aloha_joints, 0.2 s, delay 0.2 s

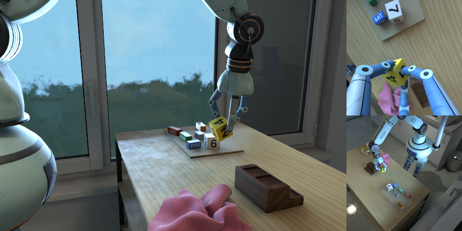R joints 8 38 91 16 47 41, 529 -28 141, -1 19 -98, 50 -85 -17, 27, tips 0 -32 146, 2 1 142, -26 15 146. Torso joints 285. Base. Camera 98 -677 352, 37 90 -24, 93 -38 0
[0.137, 0.658, 1.591, 0.281, 0.820, 0.709, 0.19, 0.000, -0.032, 0.146, 0.002, 0.001, 0.142, -0.026, 0.015, 0.146, 0.285, 0.000, 0.000, 0.000]

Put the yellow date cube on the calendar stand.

[0.185, 0.761, 1.387, 0.156, 1.030, 0.754, 0.09, -0.001, -0.018, 0.142, 0.000, -0.001, 0.141, -0.012, 0.001, 0.139, 0.285, 0.000, 0.000, 0.000]
